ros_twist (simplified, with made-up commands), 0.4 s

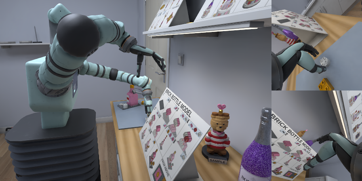R 413 -266 383, 16 -27 -95, 93 -27 23, 81, tips 13 -10 103, 18 89 104, 3 89 105. L 493 47 59, 0 0 -100, -6 100 0, 46, tips 13 -10 105, 18 -68 106, 4 -69 105. Base. Camera 228 -883 504, 19 94 -29, 98 -20 -2

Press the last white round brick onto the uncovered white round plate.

right_twist: {linear: {x: 0.000, y: 0.000, z: 0.000}, angular: {x: 0.00, y: 0.00, z: 0.00}}
right_gripper: {position: 0.081}
right_thumb: {thumb_x: 0.000, thumb_y: 0.000, thumb_z: 0.000}
right_index: {index_x: 0.000, index_y: 0.000, index_z: 0.000}
right_middle: {middle_x: 0.000, middle_y: 0.000, middle_z: 0.000}
left_twist: {linear: {x: 0.001, y: 0.003, z: 0.000}, angular: {x: 0.00, y: 0.00, z: 0.00}}
left_gripper: {position: 0.046}
left_thumb: {thumb_x: 0.000, thumb_y: 0.000, thumb_z: 0.000}
left_index: {index_x: 0.000, index_y: 0.000, index_z: 0.000}
left_middle: {middle_x: 0.000, middle_y: 0.000, middle_z: 0.000}
cmd_vel: {linear: {x: 0.000, y: 0.000}, angular: {z: 0.000}}
